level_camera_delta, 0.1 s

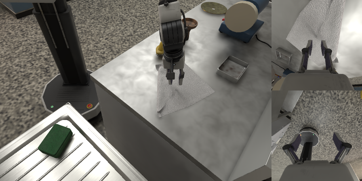R -723 467 281, 0 100 0, -100 0 -4, 96. L 178 511 471, 25 97 -3, -93 25 27, 28. Camera 566, 3 78 63, 100 -3 0

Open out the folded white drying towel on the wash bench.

R500500500500500500500 L527508541505519516504
